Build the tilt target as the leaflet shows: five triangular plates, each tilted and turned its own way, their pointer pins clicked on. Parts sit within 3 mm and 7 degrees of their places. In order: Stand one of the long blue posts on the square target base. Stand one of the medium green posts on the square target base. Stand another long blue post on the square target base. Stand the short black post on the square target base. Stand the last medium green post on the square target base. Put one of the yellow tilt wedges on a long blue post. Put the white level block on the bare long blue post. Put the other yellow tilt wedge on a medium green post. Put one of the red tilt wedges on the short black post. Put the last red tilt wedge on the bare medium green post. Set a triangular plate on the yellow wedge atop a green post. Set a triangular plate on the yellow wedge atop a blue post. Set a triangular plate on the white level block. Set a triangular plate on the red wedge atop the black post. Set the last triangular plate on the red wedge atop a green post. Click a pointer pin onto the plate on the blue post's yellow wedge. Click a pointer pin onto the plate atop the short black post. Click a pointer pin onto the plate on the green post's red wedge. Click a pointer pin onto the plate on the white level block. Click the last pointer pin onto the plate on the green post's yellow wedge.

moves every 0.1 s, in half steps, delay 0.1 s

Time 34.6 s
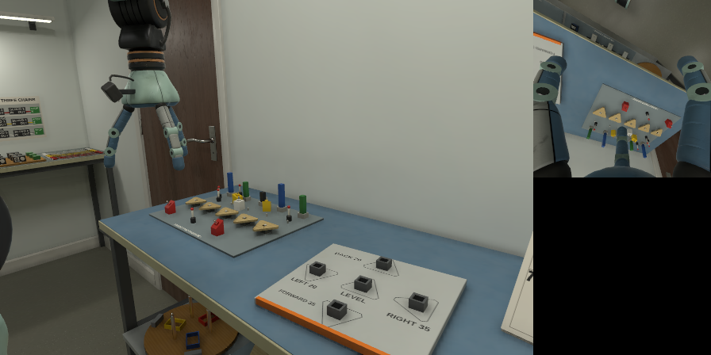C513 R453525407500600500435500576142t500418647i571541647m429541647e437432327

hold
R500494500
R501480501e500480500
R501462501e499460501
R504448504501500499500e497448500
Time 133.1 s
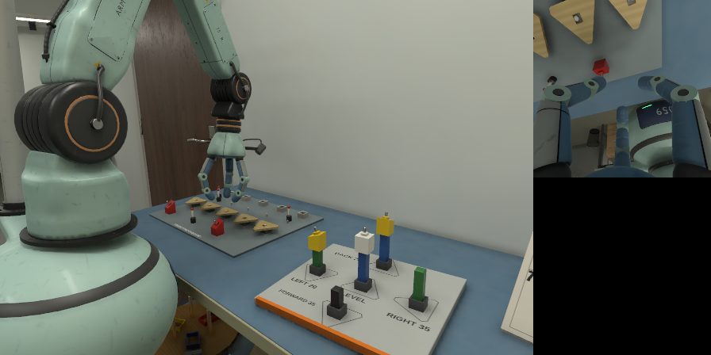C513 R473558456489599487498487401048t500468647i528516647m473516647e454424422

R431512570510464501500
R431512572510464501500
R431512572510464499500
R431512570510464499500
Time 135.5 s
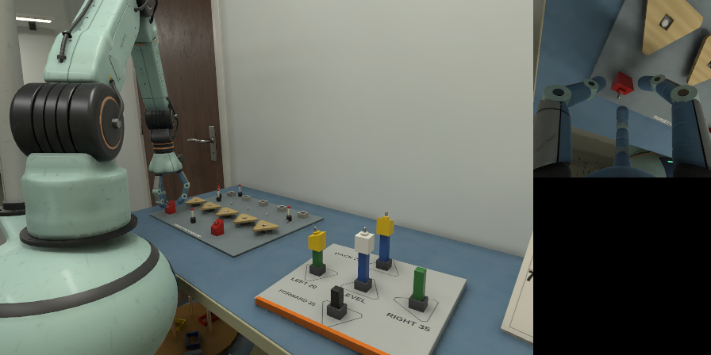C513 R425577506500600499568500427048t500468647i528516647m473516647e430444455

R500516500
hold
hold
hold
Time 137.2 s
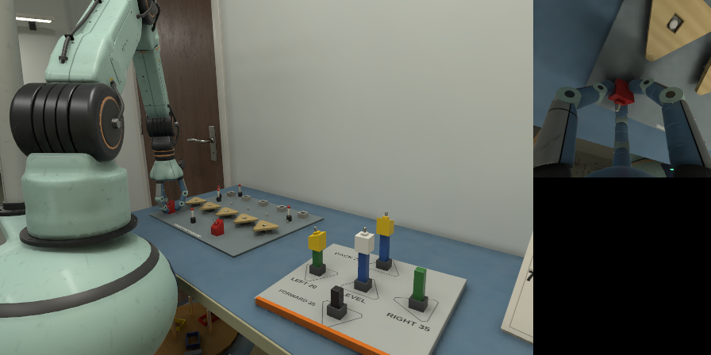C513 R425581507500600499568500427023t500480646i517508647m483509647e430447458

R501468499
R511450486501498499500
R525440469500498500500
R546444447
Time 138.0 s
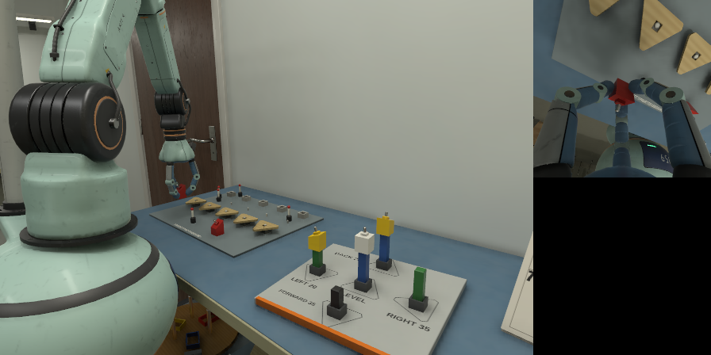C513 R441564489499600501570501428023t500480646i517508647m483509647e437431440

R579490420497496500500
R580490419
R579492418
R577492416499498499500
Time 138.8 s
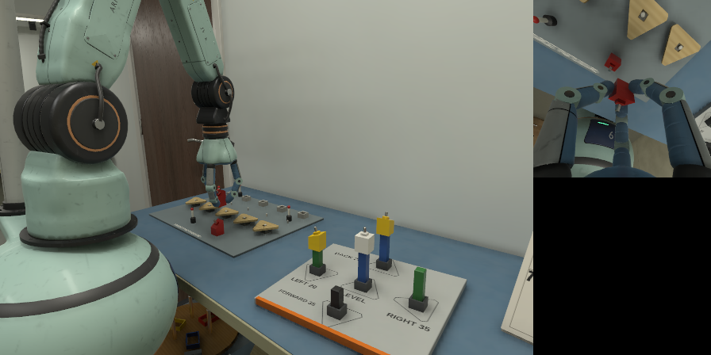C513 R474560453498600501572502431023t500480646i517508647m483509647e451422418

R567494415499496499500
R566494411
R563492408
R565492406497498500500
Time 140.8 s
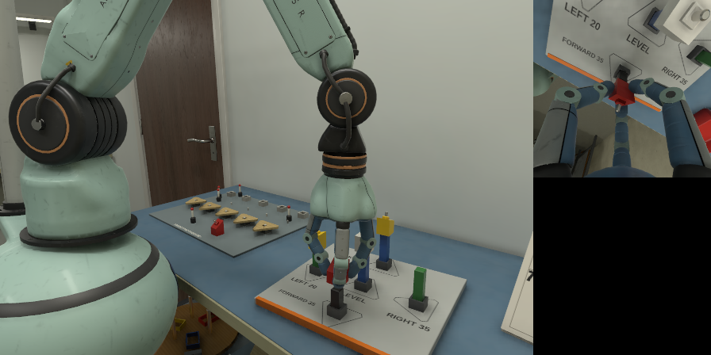C513 R527565370497600500577503436023t500480646i517508647m483509647e482430381

hold
R499506501499500499500
R499512504
R499516501
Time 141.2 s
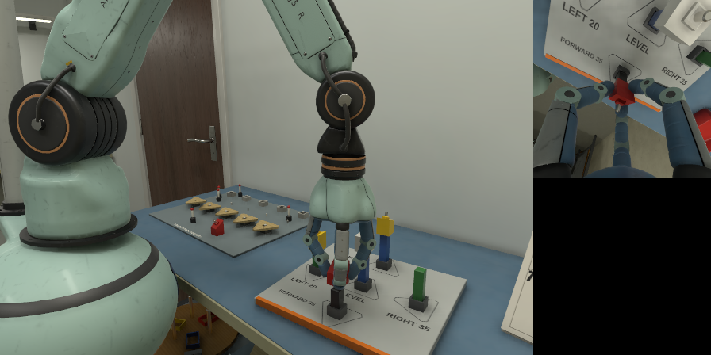C513 R527566370497600500577502436023t500480646i517508647m483509647e482430381

R500516500
R499516499
R499516501
R500514500
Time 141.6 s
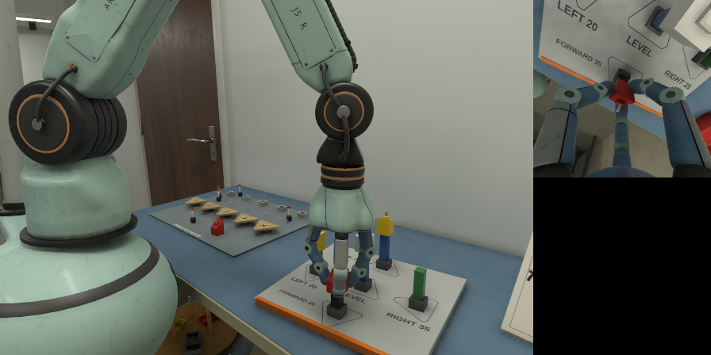C513 R527570370497600500577502436023t500480646i517508647m483509647e485432381

R500512500
hold
hold
hold
Rt500500501i498500500m502500500
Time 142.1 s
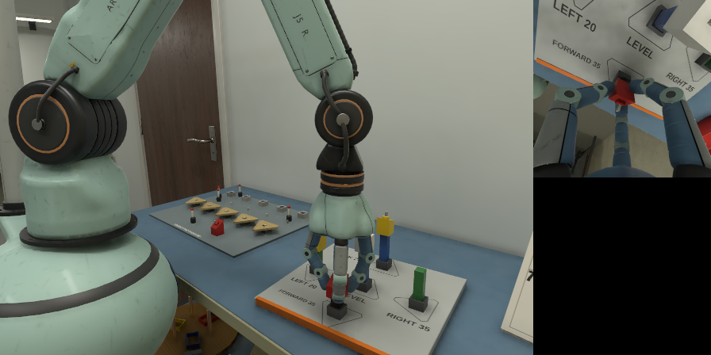C513 R527571370498600500577502436023t500480646i517508647m483509647e487433381

Rt500500501i499500500m501500500
Rt500499500i501500500m499500500
Rt500497499i502501499m498501499
Rt500495499i503502499m496502499
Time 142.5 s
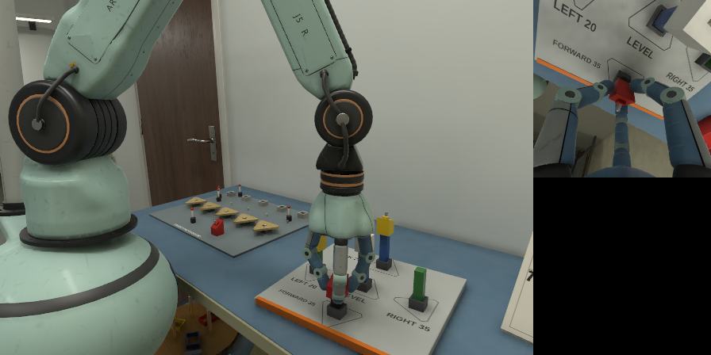C513 R527571370498600500577502436026t500479647i519509647m482509648e486433381

Rt500489500i510507499m489507499
Rt500492500i508506500m491506500
Ri505504500m495504500
R501498499t500499500
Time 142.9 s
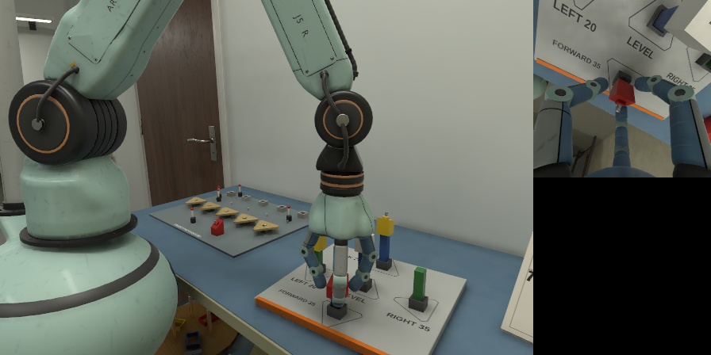C513 R527572370497600500577502436044t500470646i526514646m473514647e487433381

R501488499i500501500
R500472500
R494450506
R489434514
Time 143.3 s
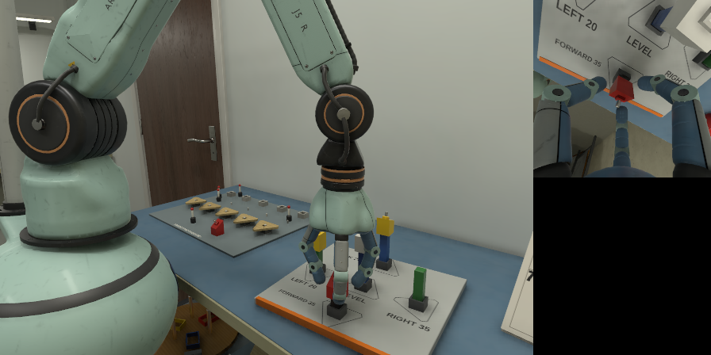C513 R527569370498600500577502436047t500469646i527516646m472516647e485432381

R478436540500502500500
R468446564
R461464579500502500500
R457480586500504500500
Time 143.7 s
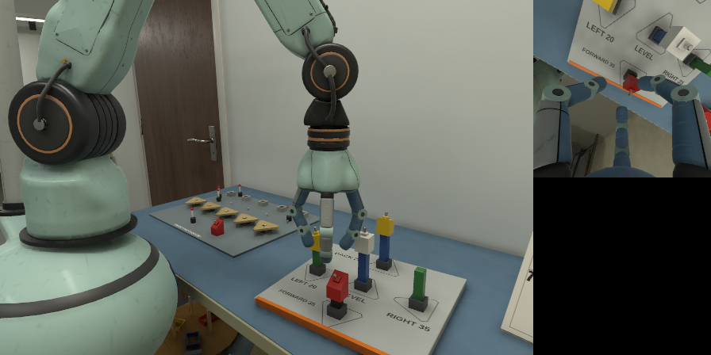C513 R523556378498600499576501435047t500469646i527516646m472516647e472424386

R454492592501504501500
R452498594501504501500
R451502592
R448504589503504500500
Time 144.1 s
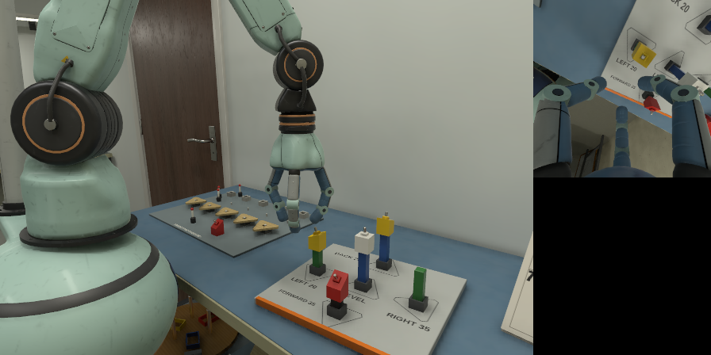C513 R513553398498600499574500433047t500469646i527516646m472516647e463420394

R445506589503504500500
R442506589503504500500
R441506585
R437506584501504501500
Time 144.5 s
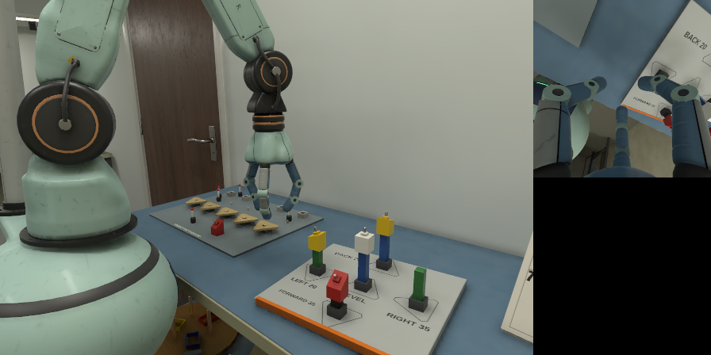C513 R501554417499600499573500431047t500469646i527516646m472516647e457419400

R437506584
R435506582503504500500
R434508581503504500500
R433510580503504500500
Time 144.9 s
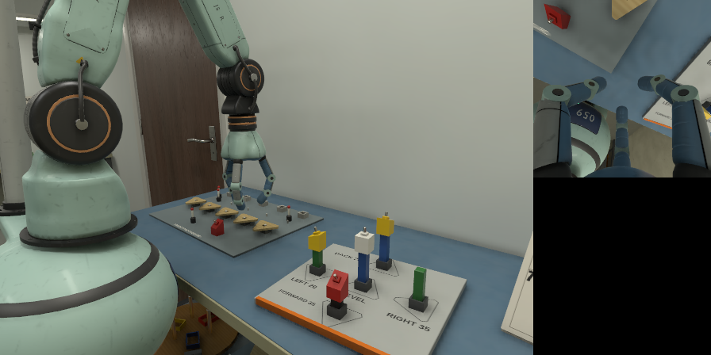C513 R488555435499600499571500430047t500469646i527516646m472516647e452419406

R434516578
R437524578501504501500
R445538572
R455550560
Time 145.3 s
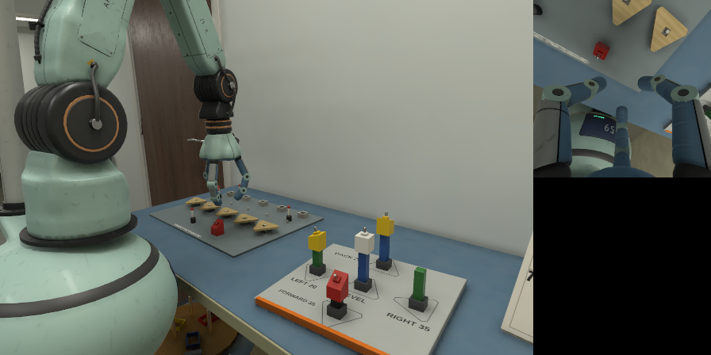C513 R474558452500600499569499428047t500469646i527516646m472516647e450421415

R473552538
R490546516
R499528504
hold
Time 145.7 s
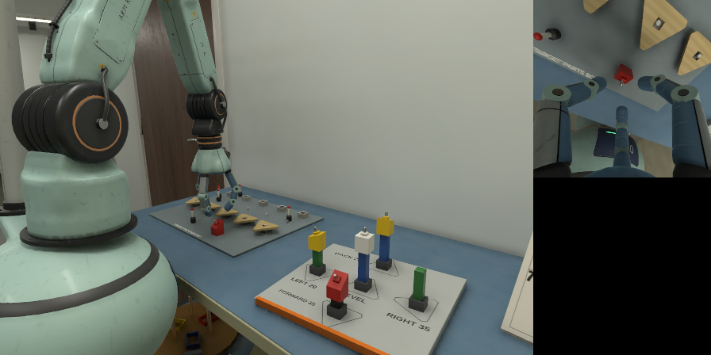C513 R467568460500600499569499427047t500469646i527516646m472516647e452427428

hold
hold
R501510501
R503522503
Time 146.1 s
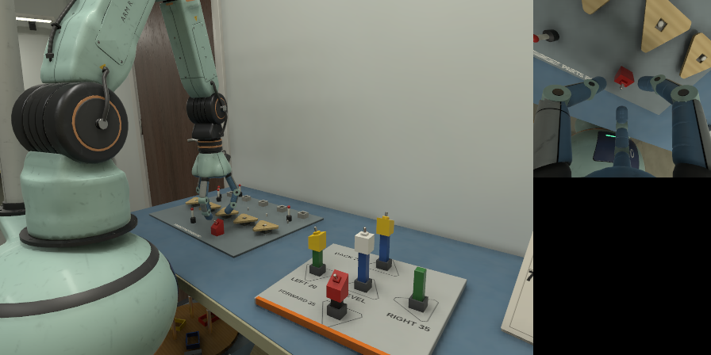C513 R467570460499600499569500427047t500469646i527516646m472516647e453427429

R503536503
R501544501501502499500
R500540500
R499530499
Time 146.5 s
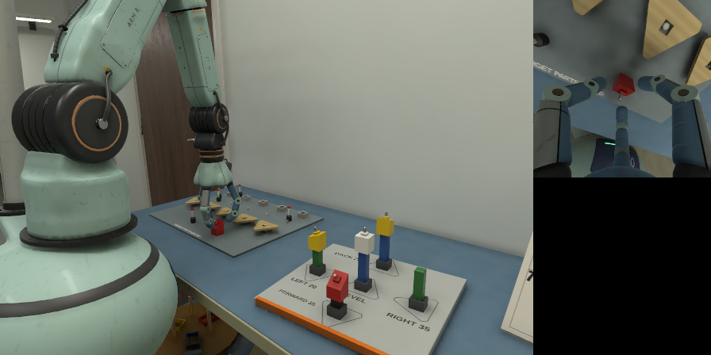C513 R468577461500600500568500427047t500469646i527516646m472516647e456432434

R499518499
R500506500
hold
hold
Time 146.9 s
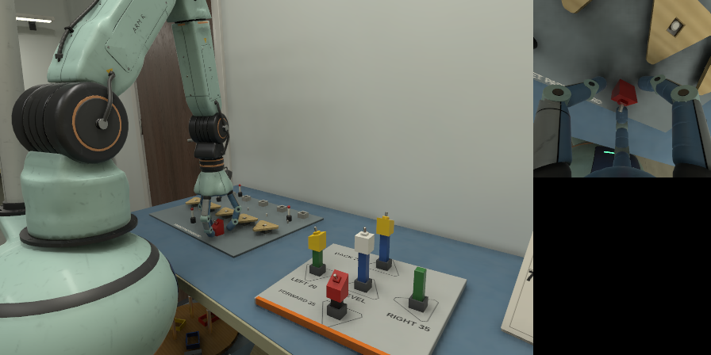C513 R468581461500600500568500427047t500469646i527516646m472516647e458435438

Rt500512501i490494501m511494501
hold
Rt500510500i489494500m511494500
Rm506497499
Ri494497499m506497498
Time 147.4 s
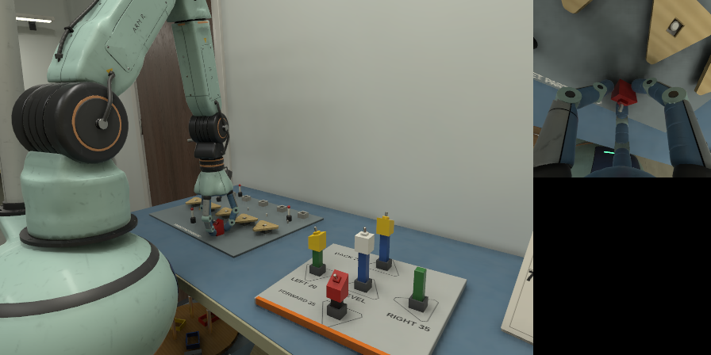C513 R468581461500600500568500427026t500480647i519511648m481510648e458435438

Ri491496497m509496496
Ri488495496m511496495
Ri486494494m514496493
Rt500501499i484495493m516496493
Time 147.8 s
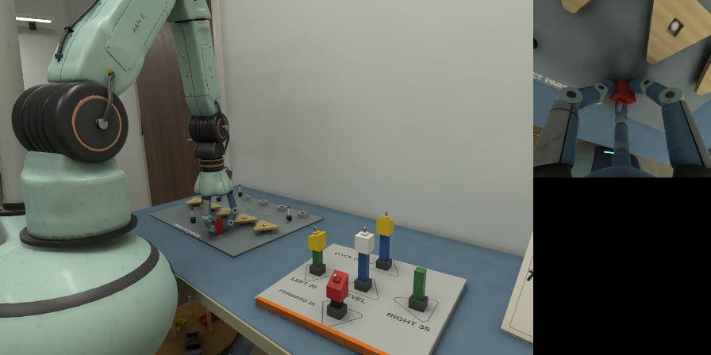C513 R468581461500600500568500427023t500480647i518509648m482508647e458435438

Rt500502498i482495491m518497492
hold
hold
R501486501
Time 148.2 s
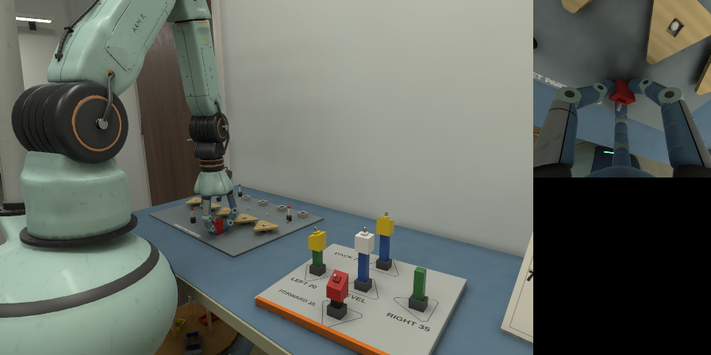C513 R468581461500600500568500427023t500480646i517508647m483508647e458435438

R504472499500498500500
R513462487
R525458474500494500500
R545458457500486500500
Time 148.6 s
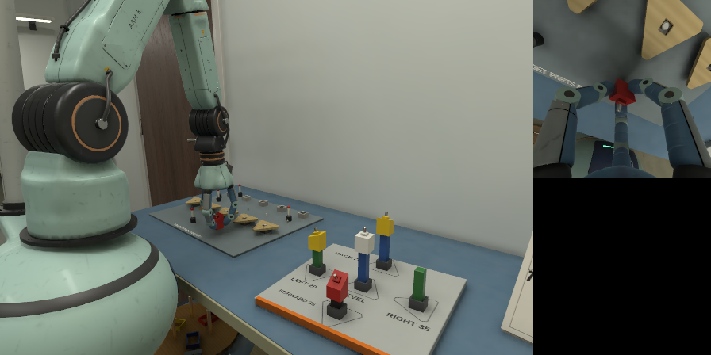C513 R469576460500600500569500427023t500480646i517508647m483508647e456431433

R561462442499476501500
R568468435499470501500
R566474436500466500500
R565478437500464500500
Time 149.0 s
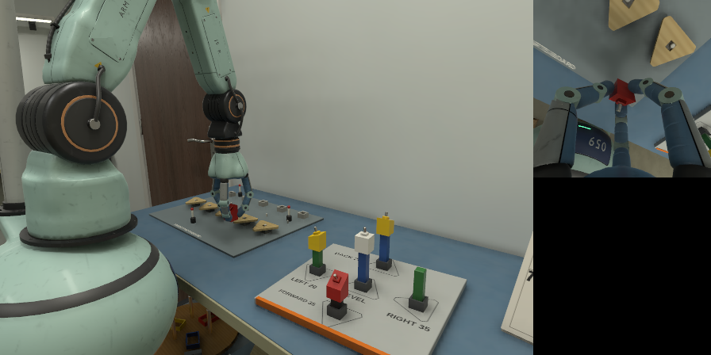C513 R481567449499600500579501439023t500480646i517508647m483508647e459425420

R563478439497464500500
R566476439497462500500
R566476439500462500500
R568476437500464500500
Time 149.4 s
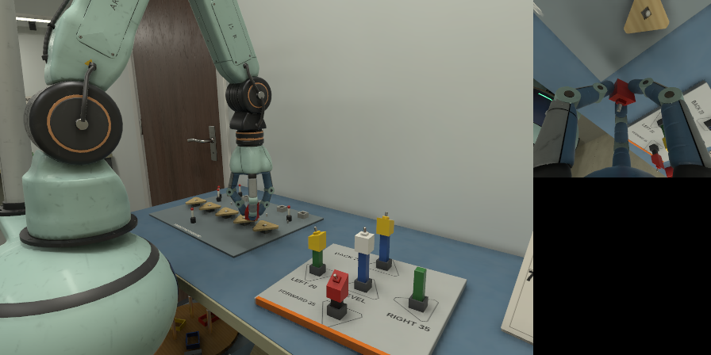C513 R494562435498600500593502463023t500480646i517508647m483508647e462423411

R566474436499464499500
R566474439499464499500
R566474439499464501500
R566476439499464501500
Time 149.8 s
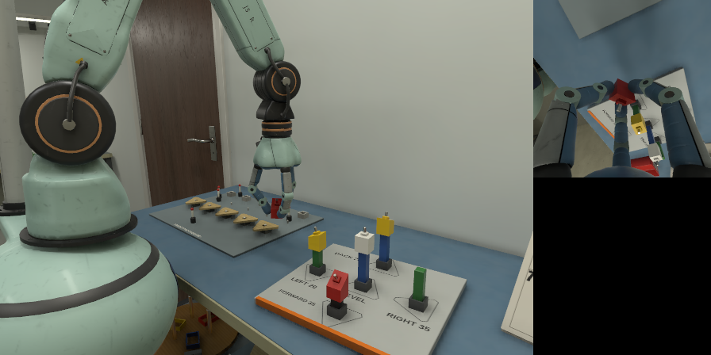C513 R508557422498600501599502489023t500480646i517508647m483508647e464422403

R566474442499464499500
R566474439499464499500
R563474436500464500500
R563478436500464500500
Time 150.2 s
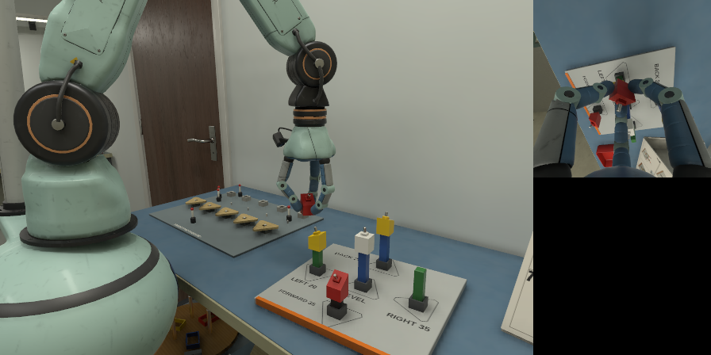C513 R523551408497600501599502516023t500480646i517508647m483508647e468423397

R566480439500462500500
R568484440499464501500
R568488440499464501500
R568492440500464500500
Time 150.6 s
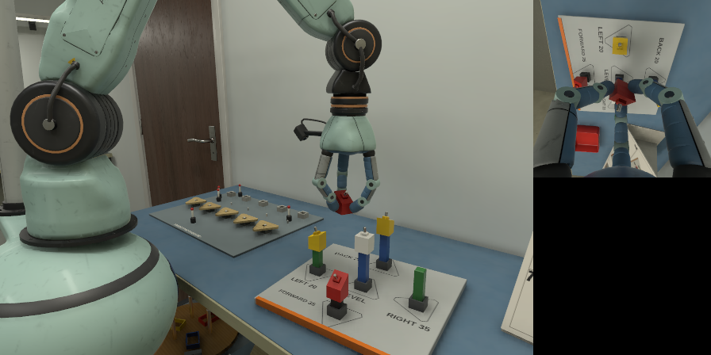C513 R537546395496600501591503542023t500480646i517508647m483508647e474426392

R566498439501464499500
R566510439501464499500
R563524439500466500500
R552546450499474499500
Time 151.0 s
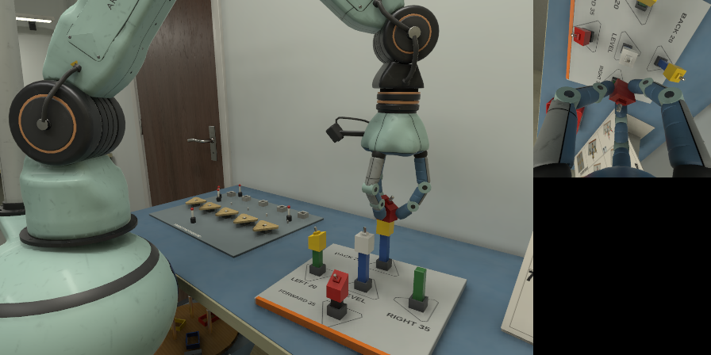C513 R551546381496600501576503565022t500480646i517508647m483508647e484432387

R535562467499482499500
R518558484499490499500
R506544497
R499524501
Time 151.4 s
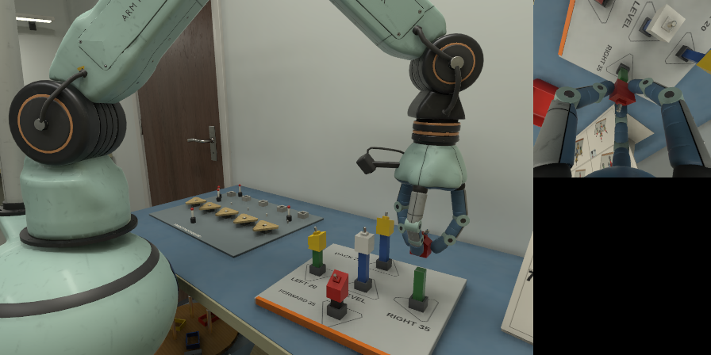C513 R559557373495600500565503576022t500480646i517508647m483508647e495441383

hold
hold
hold
R500506503501500499500
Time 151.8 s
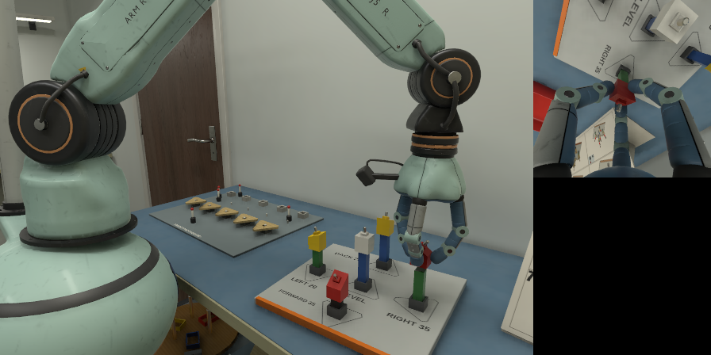C513 R559560373496600500565503576022t500480646i517508647m483508647e496442383

R500510503503502497500
R499514501503502497500
R499514501
R500516500
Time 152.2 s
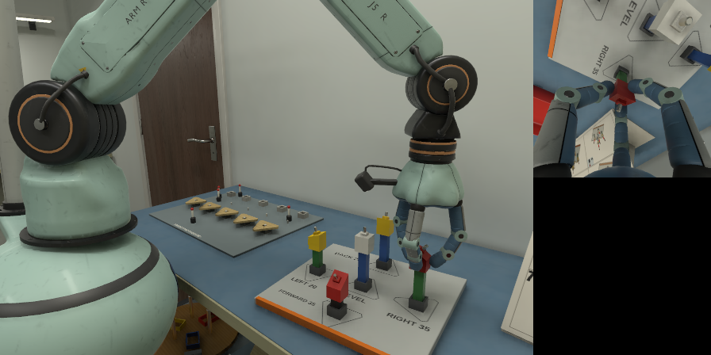C513 R559563374497600501566501575022t500480646i517508647m483508647e496442382

R501516501
R500514500
R500510500
R500506500
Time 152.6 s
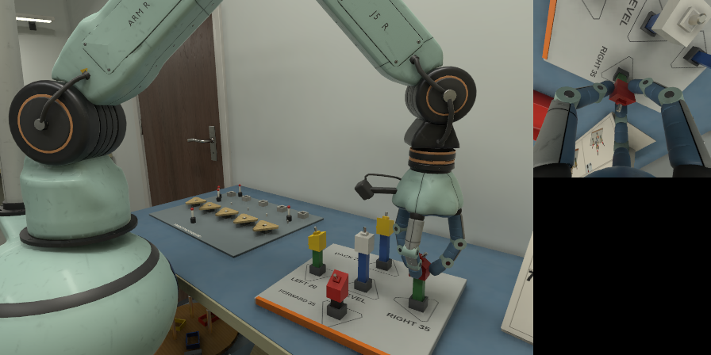C513 R559566374497600501566501575022t500480646i517508647m483508647e498444382

hold
hold
Rt500501501i498501500m502500500
Rt500501500i499500500m501500500
Rt500499500i501500500m499500500
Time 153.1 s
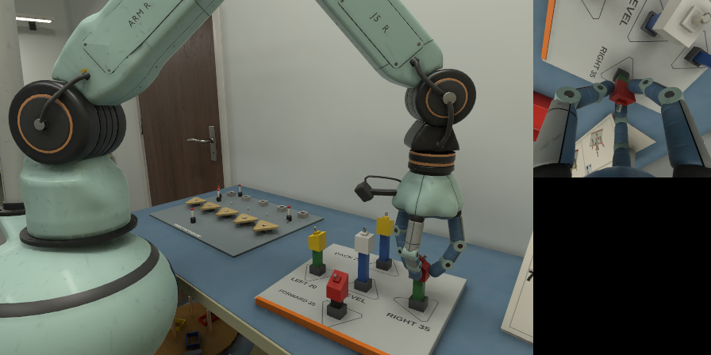C513 R559566374497600501566501575023t500480646i518508647m482508647e498444382

Rt500496499i502501499m498501499
Rt500494499i503502499m496503499
Rt500490500i511508499m490508499
Ri509507500
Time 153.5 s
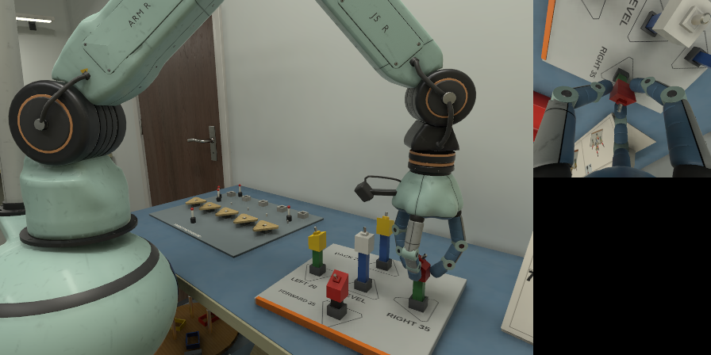C513 R559566374497600501566501575029t500477646i520509647m480509647e498444382

Rt500495501i505505500m495504500
hold
R500494500t500492501i506504500m494504501
R500482500t500492500i506504500m494504500
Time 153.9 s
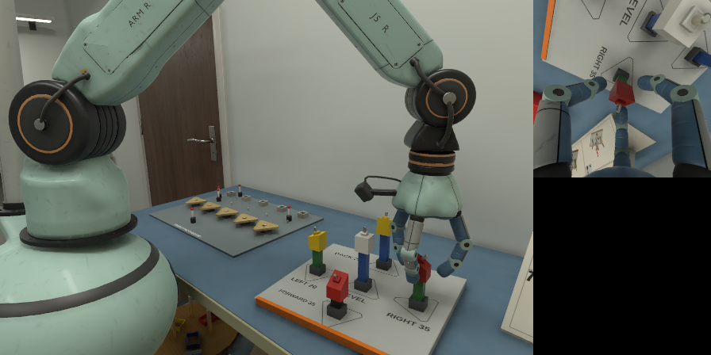C513 R559566374497600501566501575047t500469647i528515647m472515646e498444382

R499462501
R497438506
R490426518500496500500m499501500
R475432540500492500500
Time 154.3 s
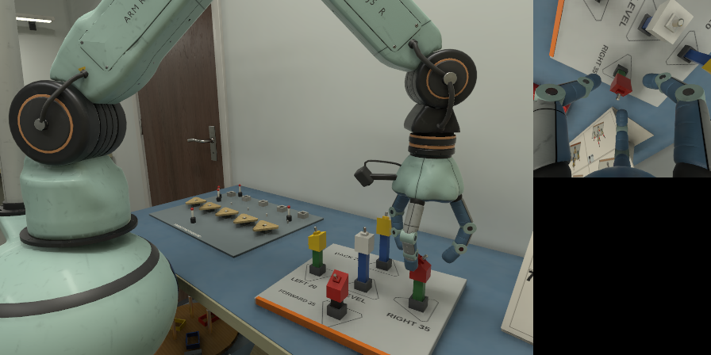C513 R559558374498600501566501575061t500461647i533519647m466519646e494440383

R458448560500486500500
R442470575500480500500
R434492584500476500500
R433506585501476501500
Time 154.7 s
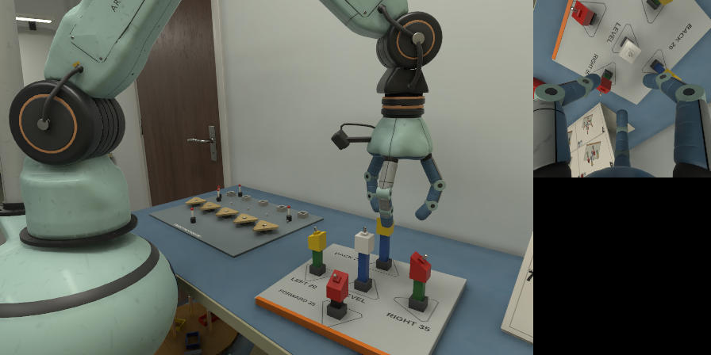C513 R551547386498600501558500582062t500461647i534519647m466519646e483431389

R433514585501476501500
R434520587500476500500
R435522585500476500500
R434522584501476501500
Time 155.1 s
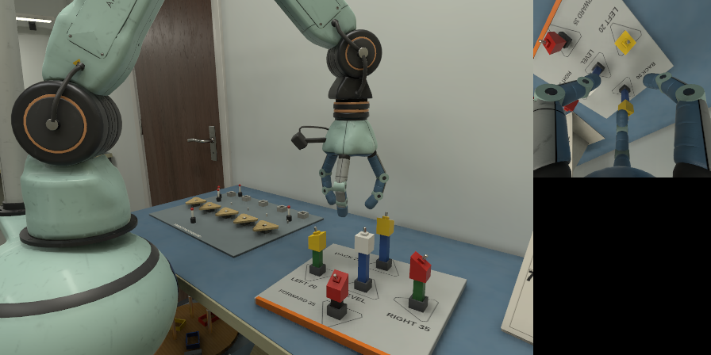C513 R536550405499600500542501591062t500461647i534519647m466519646e475426397

R433524582503474500500
R434524584503474500500
R434524584501476501500
R434524584501476501500
